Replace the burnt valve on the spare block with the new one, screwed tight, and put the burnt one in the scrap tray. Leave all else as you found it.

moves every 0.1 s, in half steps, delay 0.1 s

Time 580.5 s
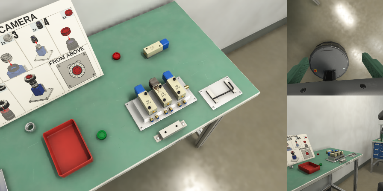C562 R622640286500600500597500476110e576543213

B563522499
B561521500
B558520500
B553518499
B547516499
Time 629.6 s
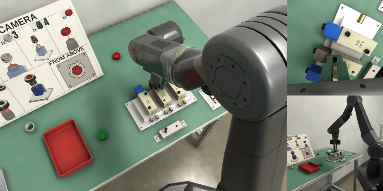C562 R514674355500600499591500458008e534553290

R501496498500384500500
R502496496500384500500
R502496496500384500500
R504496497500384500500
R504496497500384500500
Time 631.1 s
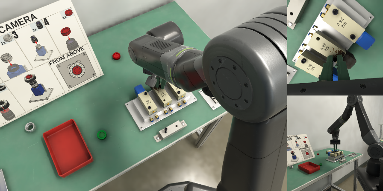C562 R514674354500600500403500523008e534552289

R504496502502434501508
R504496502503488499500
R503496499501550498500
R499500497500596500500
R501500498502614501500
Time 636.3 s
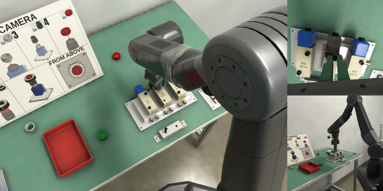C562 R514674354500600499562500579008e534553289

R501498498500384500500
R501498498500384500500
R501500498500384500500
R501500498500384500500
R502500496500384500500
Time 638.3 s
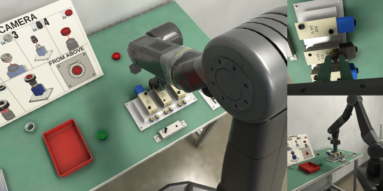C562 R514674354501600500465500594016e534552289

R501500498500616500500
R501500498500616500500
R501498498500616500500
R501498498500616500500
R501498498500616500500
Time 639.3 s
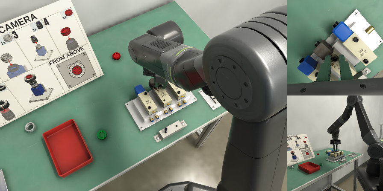C562 R514674354500600499596500471016e534552289

R502500496500616500500
R501500498500616500500
R501498498500616500500
R501498498500616500500
R501498498500616500500
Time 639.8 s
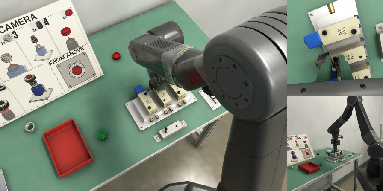C562 R514674354499600500516500401016e534552289

R501498498501616498500
R502498496501608498484
R502498496502564501500
R503498499502510501500
R503498499500452500500
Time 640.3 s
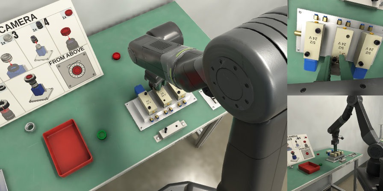C562 R514674354500600501430500429016e534552289

R501498498500406500500
R502498496500386500500
R502498496500384500500
R502500496500384500500
R502500496500384500500
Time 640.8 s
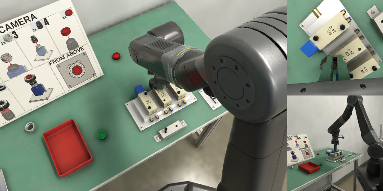C562 R514674355499600500503500400008e534552289

R502500496498384499500
R502500496498384499500
R502500496500384500500
R502500496500384500500
R503500495500384500500
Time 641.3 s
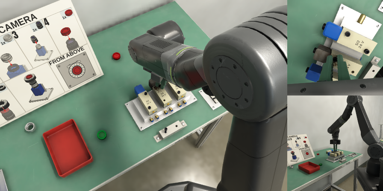C562 R514674355500600500591500459008e534552289

R503500495498384499500
R503500495498384499500
R503500495498384499500
R505500496500384500500
R504500497500384500500
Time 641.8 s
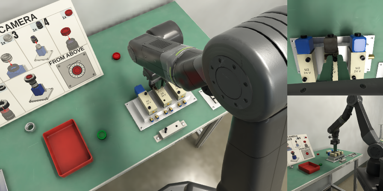C562 R514674354500600500577500563008e534552289

R504500497499384497500
R504500497499384497500
R504500497500384500500
R504500497500384500500
R504500497500384500500
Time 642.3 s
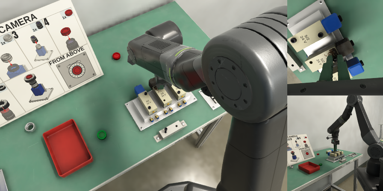C562 R514674354500600500477500597008e534552289

R504500497500384500500
R503500499500384500500
R503500499500392500500
R503500499500434500500
R503500499500478500500
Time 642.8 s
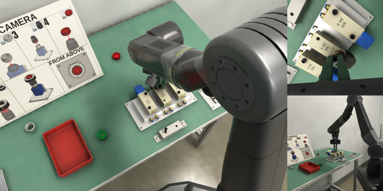C562 R514674354500600500403500525008e534552289

hold
hold
R501500498503502499515
R501500498503512499507
R501500498500552500500
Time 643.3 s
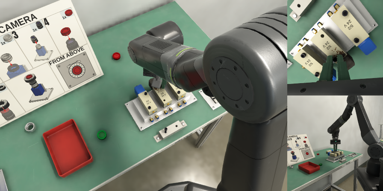C562 R514674354500600501401500516008e534552289

R501500498500594500500
R503500499500614500500
R503500499500616500500
R501500498500616500500
R501500498500616500500
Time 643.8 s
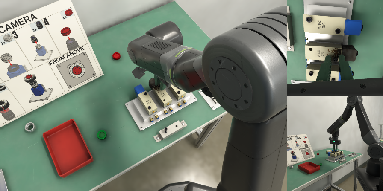C562 R514674354501600500445500583015e534552289

R501498498500616500500
R504498497500616500500
R504498497500616500500
R502498496500616500500
R501498498502616501500
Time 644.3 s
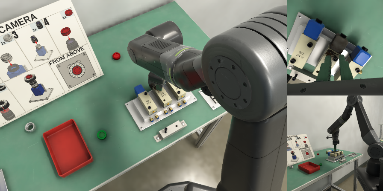C562 R514674354501600499550500586015e534552289

R501500498502616501500
R501500498500616500500
R500500500500616500500
R500498500500616500500
R501498498500616500500
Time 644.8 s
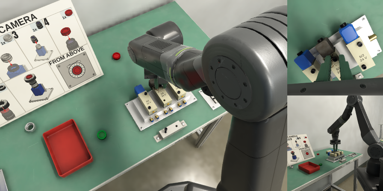C562 R514674354500600500600500493015e534553289

R501500498500616500500
R501500498502616501500
R501498498502616501500
R502496496500616500500
R501498498500616500500
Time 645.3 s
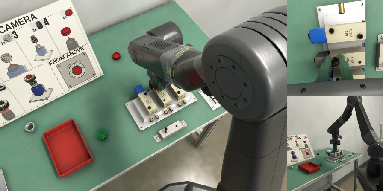C562 R514674354500600500538500407015e534552289

R501500498502616501500
R502500496502616501500
R504498497500608500484
R503498499500564500500
R503498499500510500500
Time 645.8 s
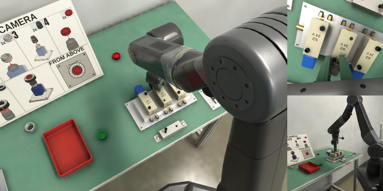C562 R514674354500600500436500424015e534552289

R503498499500452500500
R501498498500406500500
R501498498500388500500
R501498498500384500500
R501498498499384502500
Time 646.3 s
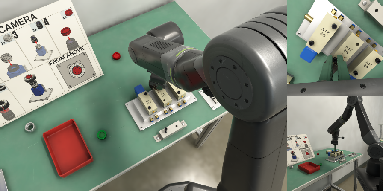C562 R514674355500600500481500402009e534552289

R501498498499384502500
R499498497500384500500
R500498496500384500500
R500498496500384500500
R500496496500384500500
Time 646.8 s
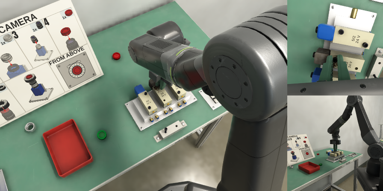C562 R514674355500600500580500439009e534552289

R501496498500384500500
R501496498500384500500
R501498498500384500500
R501498498500384500500
R502498496500384500500
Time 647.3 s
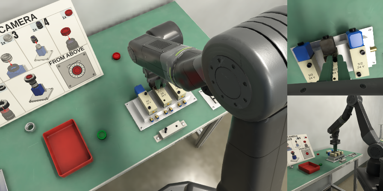C562 R514674354500600500590500544009e534553289

R502498496500384500500
R502498496500384500500
R504498497500384500500
R504498497500384500500
R504498497500384500500
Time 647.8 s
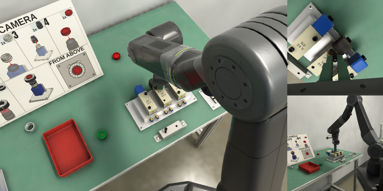C562 R514674354500600500489500599009e534552289

R504498497500384500500
R504498497500384500500
R502498496501384498500
R501498498501384498500
R501498498500384500500
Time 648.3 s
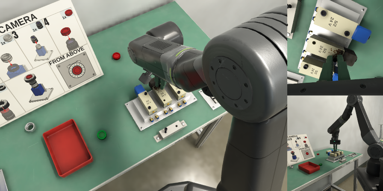C562 R514674354500600501410500544009e534552289

R501498498499392502515
R501498498500434500507
R501498498500490500500
R501498498500550500500
R501498498500594500500
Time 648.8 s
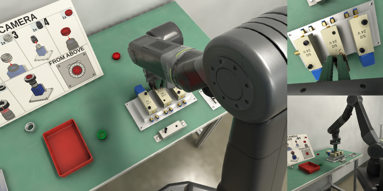C562 R514674354500600500403500475009e534552289

R503498499500612500500
R503498499500616500500
R503498499502616501500
R501498498502616501500
R502498496500616500500
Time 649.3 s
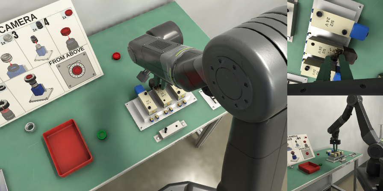C562 R514674354500600500428500569016e534552289

R501500498500616500500
R501500498500616500500
R501498498500616500500
R503498499500616500500
R503498499500616500500
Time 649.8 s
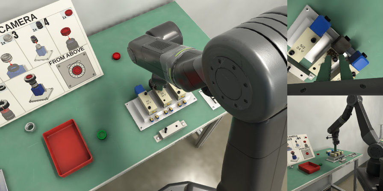C562 R514674354501600500530500595016e534552289

R502500496500616500500
R502500496500616500500
R501498498500616500500
R501498498500616500500
R501500498502616501500
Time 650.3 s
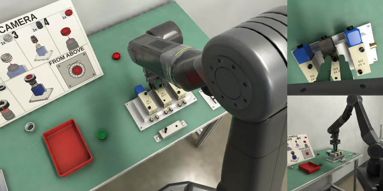C562 R514674354501600499599500515016e534552289

R503498499502616501500
R503498499499616502500
R501498498499616502500
R501500498500616500500
R502498496501616498500
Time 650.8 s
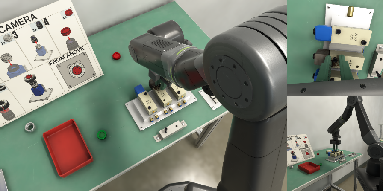C562 R514674355499600499557500418016e534552289

R502498496500616500500
R501498498502608501500
R503498499502568501500
R501498498500524500500
hold
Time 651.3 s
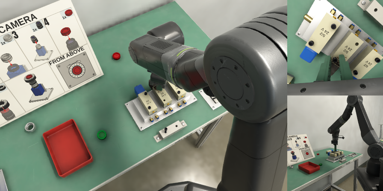C562 R514674354499600500466500406016e534552289

hold
R503498499500496500484
R503500499500494500500
hold
hold
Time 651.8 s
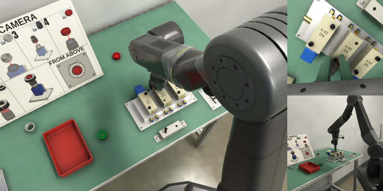C562 R514674355500600500467500406016e534552289

R501498498
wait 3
R501498498500450500500
R501498498500402500500
R501498498500386500500
R501498498500384500500
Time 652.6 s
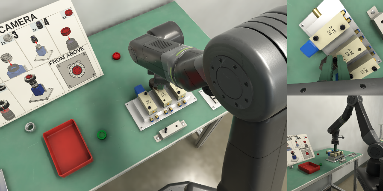C562 R514674355500600500503500400009e534552289

R499498497499384502500
R499498497499384502500
R499498497500384500500
R499498497500384500500
R502498496499384502500
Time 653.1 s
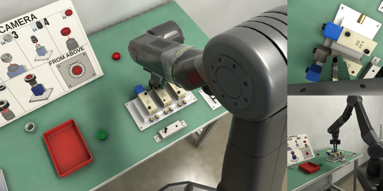C562 R514674355500600500591500459009e534553289

R502498496499384502500
R502500496500384500500
R502500496500384500500
R502500496500384500500
R502500496500384500500
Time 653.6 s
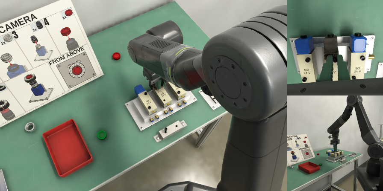C562 R514674354500600499577500563009e534553289

R501500498500384500500
R501498498500384500500
R501498498500384500500
R501498498500384500500
R502498496502384501500
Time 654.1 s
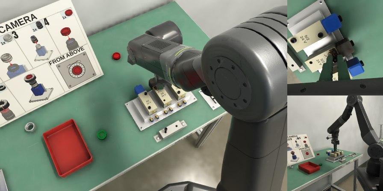C562 R514674354501600500477501597009e533552289

R502498496502384501500
R503498499500384500500
R503496499500384500500
R502496501500384500500
R503492499500398500500
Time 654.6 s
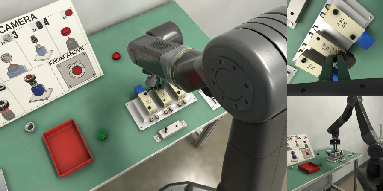C562 R514674354500600500403500523009e534552289

R501468498500462500500
R502442492502534501500
R512438470500578500500
R525452445500598500500
R536476422500604500500
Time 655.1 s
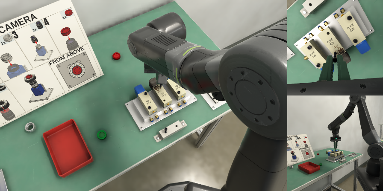C562 R515664352500600501401500511009e538548282

R543498405500606500500
R547510402500606500500
R546516411497604501500
R534538439497598501500
R517560468498588499500
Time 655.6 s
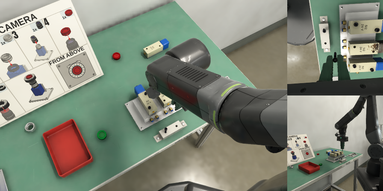C562 R526663328500600501456500590009e548542263

R504558489500568500500
R500544496500546500500
R499522497500524500500
R500506500
hold
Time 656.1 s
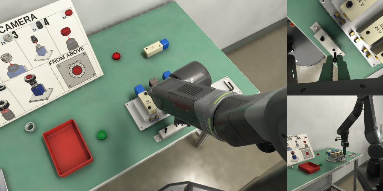C562 R528676324501600500510500599009e544544270

hold
hold
hold
hold
R500500500
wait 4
R498502499
R496504498
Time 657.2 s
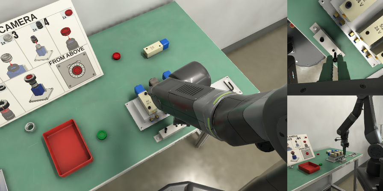C562 R528676324501600500510500599009e543544270

R496506495
R497506496501508503500
R500504500501524503500
R502504501500536500500
R499504502500538500500
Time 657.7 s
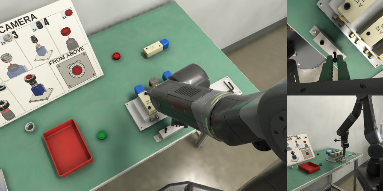C562 R527677324500600500519500598009e543544271

R500502500500536500500
R502502501500538500500
R503504499500538500500
R503504499500538500500
R503504499500538500500
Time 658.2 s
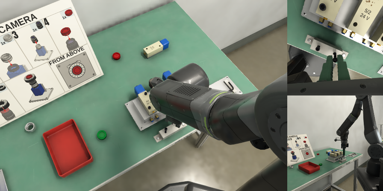C562 R527678324500600500552500585009e542544272

R502506501500538500500
R502508501500538500500
R503510499500538500500
R500500500500500500500
hold
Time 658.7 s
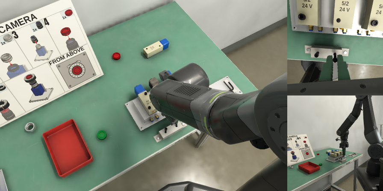C562 R527678324500600501579500561009e542544272

hold
R503500499
hold
hold
hold
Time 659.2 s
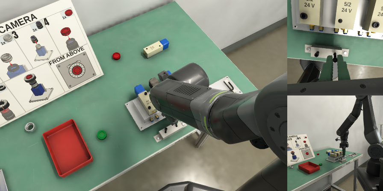C562 R527678324500600500575500567009e542544272

R501498498
R501496498
R501494498
R501496494
R501500494500510500500
R504504497500526500500
R504504500500534500500
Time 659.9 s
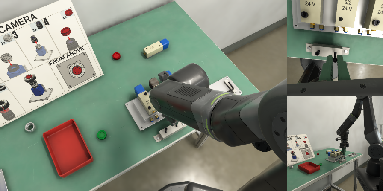C562 R527677324500600500577500564009e543544271

R504502500500536500500
R503500499500538500500
R501502498500538500500
R503502499500538500500
R503500499500538500500
